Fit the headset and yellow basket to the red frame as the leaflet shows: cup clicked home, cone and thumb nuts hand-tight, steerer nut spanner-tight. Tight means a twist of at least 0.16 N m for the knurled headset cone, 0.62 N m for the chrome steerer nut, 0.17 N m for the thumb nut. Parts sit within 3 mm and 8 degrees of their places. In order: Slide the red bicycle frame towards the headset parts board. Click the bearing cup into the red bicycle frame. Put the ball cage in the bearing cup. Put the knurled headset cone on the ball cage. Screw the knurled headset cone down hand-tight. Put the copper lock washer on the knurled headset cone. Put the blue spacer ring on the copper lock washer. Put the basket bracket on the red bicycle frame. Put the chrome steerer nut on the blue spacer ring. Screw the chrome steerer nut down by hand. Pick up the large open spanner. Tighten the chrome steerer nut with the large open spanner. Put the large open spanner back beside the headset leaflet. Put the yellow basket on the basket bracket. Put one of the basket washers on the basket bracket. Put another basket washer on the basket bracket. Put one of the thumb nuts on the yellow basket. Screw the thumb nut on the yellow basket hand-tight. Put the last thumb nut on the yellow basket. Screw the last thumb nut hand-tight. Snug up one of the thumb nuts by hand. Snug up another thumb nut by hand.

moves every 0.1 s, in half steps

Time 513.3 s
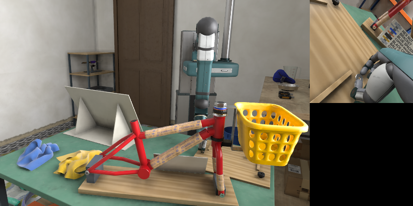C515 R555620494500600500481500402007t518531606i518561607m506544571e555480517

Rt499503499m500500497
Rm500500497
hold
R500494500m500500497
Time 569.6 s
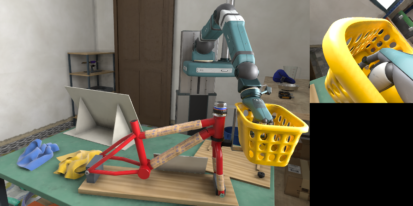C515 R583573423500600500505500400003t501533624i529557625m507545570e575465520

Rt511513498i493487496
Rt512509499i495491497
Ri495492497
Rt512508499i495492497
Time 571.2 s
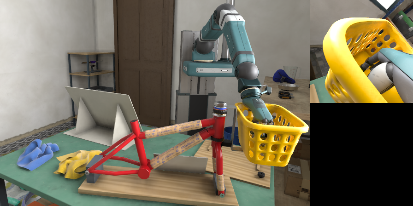C515 R583572423500600500505500400015t508525624i523565626m507545570e575465520

Rt489508500i511493500
Rt497509500i504492499
Rt505512499i497489497
Rt510513498i493487496
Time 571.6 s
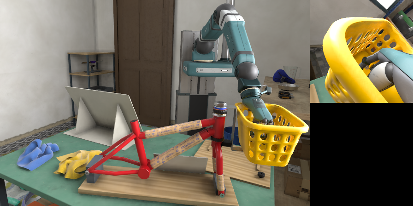C515 R583573423500600500505500400001t502534624i529556624m507545570e575465520

Rt511509499i494491497
Rt511508499
Ri495492497
Rt511509498i494492497
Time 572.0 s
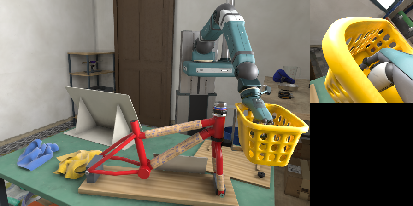C515 R583572423500600500505500400004t505532625i526557625m507545570e575465520

Rt512510497i494492496
Rt512511496i494491496
Rt512512496i495490496
Rt511513496i496489496
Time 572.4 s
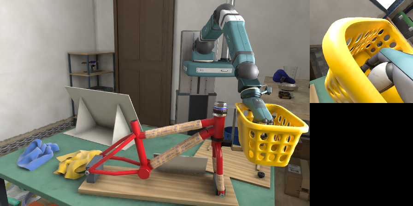C515 R583573422500600500505500400009t511529625i518561626m507545570e575465520

hold
Rt504500500i498501500
Rt502497499i499504500
Rt501496500i499505500
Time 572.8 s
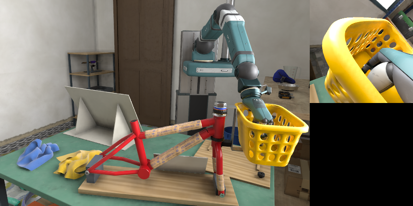C515 R583572422500600500505500400013t515526624i515564626m507545570e575465520

Rt497497500i503504500
Rt491500500i508501500
Rt486504500i513496500
Rt487507500i513493500
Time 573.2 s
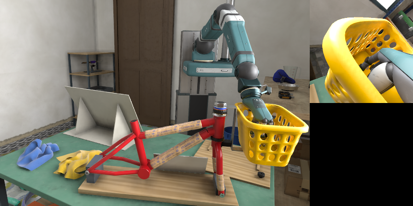C515 R583573423500600500505500400013t505526625i526564626m507545570e575465520

Rt493508499i507492499
Rt502511499i499490498
Rt509513499i494487497
Rt510513498i493488496
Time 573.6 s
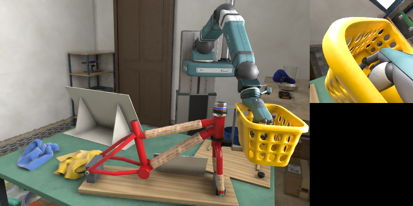C515 R583572423500600500505500400002t502534625i528556625m507545570e575465520

Rt511508499i494491497
Rt511508499
Rt512508498i495492496
Rt513509498i495492496
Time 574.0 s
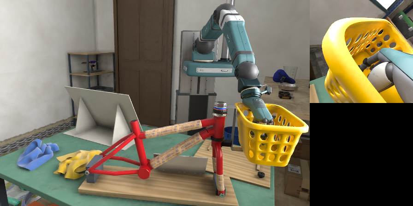C515 R583572422500600500505500400005t505532625i525558625m507545570e575465520

Rt513510497i494491496
Rt512511497i494490496
Rt512513496i495489496
hold
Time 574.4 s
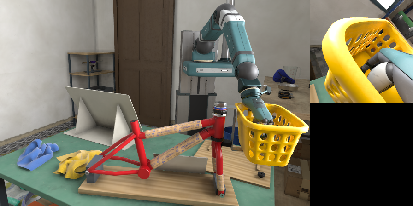C515 R583572422500600500505500400010t511528625i518561626m507545570e575465520

Ri499488496
Rt503499500i498503500
Rt503496500i499505500
Rt500496499i501505499
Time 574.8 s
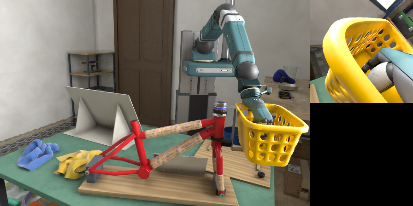C515 R583572423500600500505500400014t515526625i516565626m507545570e575465520

Rt494498499i506502499
Rt488502500i511498500
Rt486506500i513494500
Rt490508500i509493500
